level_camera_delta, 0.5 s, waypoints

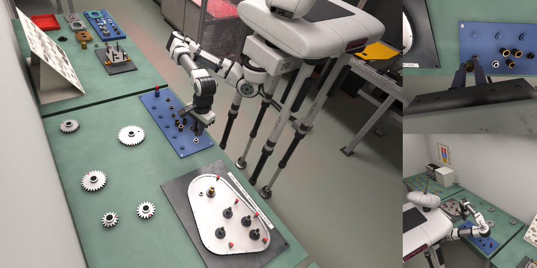R 79 741 721, 0 100 1, -73 -1 68, 19. Base. Camera 832, 9 72 69, 99 -13 0

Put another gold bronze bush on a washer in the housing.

R576494300499506501481 B500500500
